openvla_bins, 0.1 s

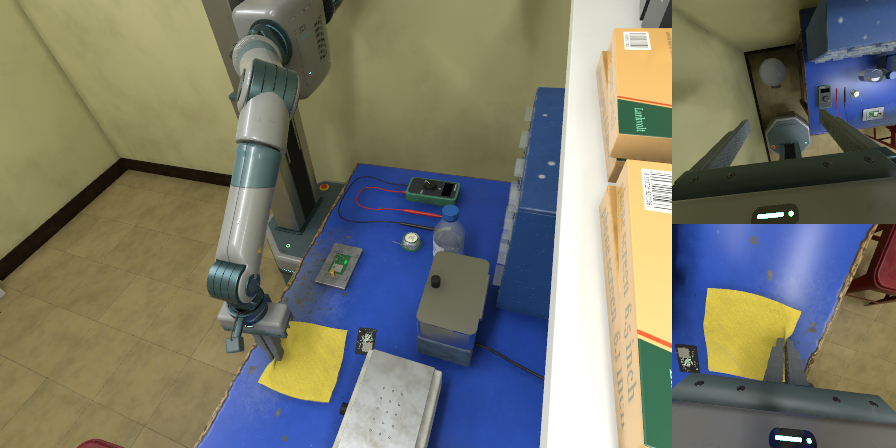R -129 274 851, 16 69 70, -96 -4 27, 5. L 355 -595 883, 15 69 71, -38 70 -60, 128. Camera 785, -16 -69 -70

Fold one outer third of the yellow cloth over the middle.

128 126 125 128 128 128 13 128 128 128 128 128 128 255
